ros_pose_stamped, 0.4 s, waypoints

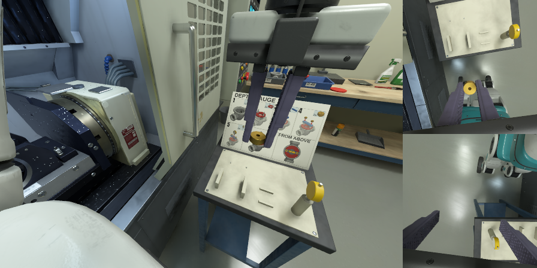R 311 -284 1266, 0 0 -100, 0 100 0, 128. L 359 59 1242, 1 0 -100, 11 -99 0, 25. Base. Camera 144 46 1388, 68 42 -60, 52 -85 0
right_pose: {position: {x: 0.3109, y: -0.2838, z: 1.2661}, orientation: {x: 0.000, y: -1.000, z: -0.001, w: 0.001}}
right_gripper: {position: 0.1280}
left_pose: {position: {x: 0.3586, y: 0.0589, z: 1.2416}, orientation: {x: 0.998, y: 0.056, z: 0.007, w: 0.002}}
left_gripper: {position: 0.0250}
base: {forward: 0.0000, left: 0.0000, turn_left: 0.000}

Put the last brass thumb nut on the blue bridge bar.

right_pose: {position: {x: 0.3108, y: -0.2839, z: 1.2662}, orientation: {x: -0.001, y: -1.000, z: 0.000, w: 0.000}}
left_pose: {position: {x: 0.3395, y: 0.0706, z: 1.2644}, orientation: {x: 0.993, y: 0.116, z: 0.004, w: -0.002}}
left_gripper: {position: 0.0000}
